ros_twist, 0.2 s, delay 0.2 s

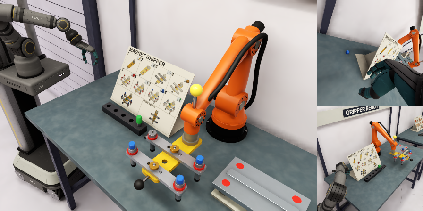R 450 94 181, 0 -1 -100, 96 29 -1, 38, tips 13 14 104, 18 64 105, 3 65 105. Base. Camera 1316 -788 782, -37 71 -60, 88 47 1

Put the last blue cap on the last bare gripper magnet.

twist: {linear: {x: 0.062, y: 0.163, z: -0.072}, angular: {x: -0.01, y: 0.00, z: 0.26}}
gripper: {position: 0.038}
thumb: {thumb_x: 0.000, thumb_y: 0.000, thumb_z: 0.000}
index: {index_x: 0.000, index_y: 0.000, index_z: 0.000}
middle: {middle_x: 0.000, middle_y: 0.000, middle_z: 0.000}
cmd_vel: {linear: {x: 0.000, y: 0.000}, angular: {z: 0.00}}
